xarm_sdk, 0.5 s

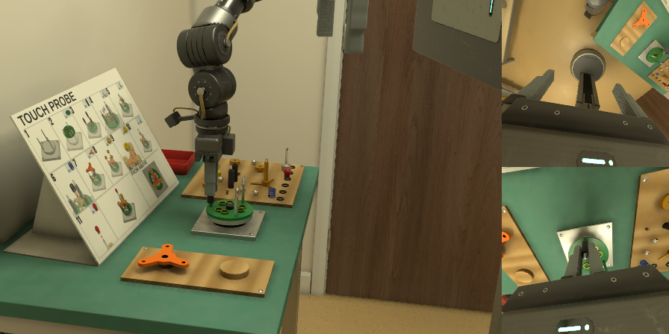R 464 -326 70, 0 0 -100, -31 -95 0, 13. L 366 127 452, 0 0 -100, 0 -100 0, 110. Camera 638 967 592, -18 -92 -34, -98 18 3
right.set_servo_cartesian([463.8, -325.9, 69.8, -179.8, -0.2, -17.9])
right.set_gripper_position(100)
left.set_servo_cartesian([365.8, 127.5, 452.4, 180.0, 0.0, 0.1])
left.set_gripper_position(850)

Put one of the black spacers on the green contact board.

right.set_servo_cartesian([463.9, -326.0, 60.3, -179.7, -0.2, -17.4])
right.set_gripper_position(178)
left.set_servo_cartesian([365.3, 127.7, 452.3, 180.0, 0.0, 0.2])
